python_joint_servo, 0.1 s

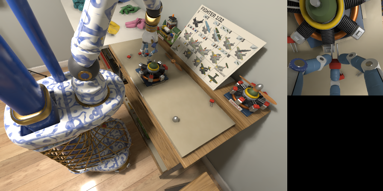R joints 12 20 37 116 -16 49 -98, 431 133 949, 0 0 -100, -67 74 0, 18, tips 0 -16 146, 14 7 146, -16 9 147. Torso joints 518. Base. Camera 37 -445 1451, 35 49 -80, 88 -47 10
arm.servo_j([0.205, 0.350, 0.647, 2.019, -0.280, 0.862, -1.707])
arm.gripper.move(0.018)
arm.move_thumb(0.000, -0.016, 0.146)
arm.move_index(0.014, 0.007, 0.146)
arm.move_middle(-0.016, 0.009, 0.147)
torso.move(0.518)
base.move(0.000, 0.000, 0.000)

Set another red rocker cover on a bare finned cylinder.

arm.servo_j([0.251, 0.363, 0.654, 2.019, -0.295, 0.853, -1.828])
arm.gripper.move(0.003)
arm.move_thumb(0.000, -0.009, 0.143)
arm.move_index(0.004, 0.003, 0.141)
arm.move_middle(-0.005, 0.002, 0.141)
